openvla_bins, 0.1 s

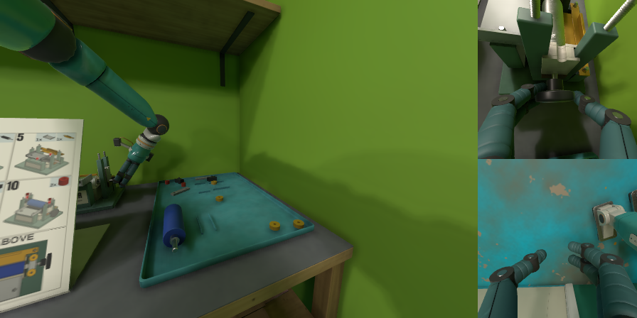R 99 777 -324, 0 98 19, -41 -17 90, 33, tips 0 -26 146, 12 24 147, -12 24 147. L -419 69 574, -59 80 9, -34 -36 87, 41, tips 0 30 145, 12 -23 146, -12 -33 146. Base. Head 46 11. Camera 1047, 0 -98 -19

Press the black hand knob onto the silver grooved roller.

128 128 128 128 128 128 67 128 128 128 128 128 128 128 128 128 130 128 129 128 128 128 54 128 128 128 128 128 128 128 128 128 128 128 128 128 128
